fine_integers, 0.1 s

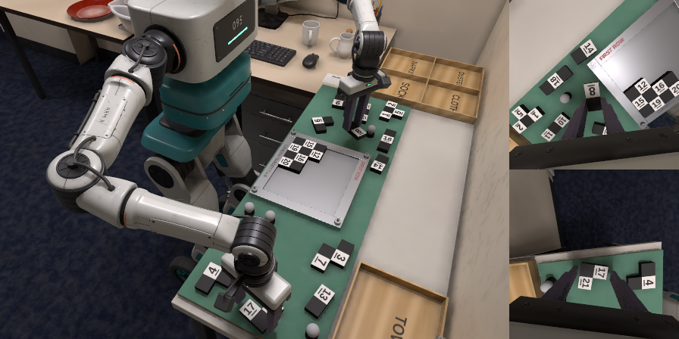R 443 -485 47, 1 0 -100, -96 27 -1, 78. L 452 145 87, 0 0 -100, -54 -84 0, 32. Base. Camera 586 -760 788, -32 62 -72, 89 45 -1
44350,-48456,4663,-18989,24965,-49,7760,45243,14528,8673,-30096,8862,-5,3240,0,0,0

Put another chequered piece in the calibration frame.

44349,-48460,4659,-18988,24964,-46,7760,45203,13947,8773,-29308,11196,-10,2648,-12,3,-2
